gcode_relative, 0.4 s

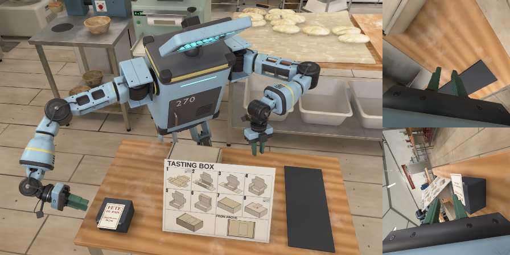R 370 -595 152, 51 78 -36, -20 -30 -93, 30. L 427 146 162, 14 -1 -99, 4 100 0, 26. Base. Camera 1249 -498 1164, -71 29 -64, 41 91 -4

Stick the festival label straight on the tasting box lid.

T1 G91 G1 X31.5 Y-5.2 Z-50.9
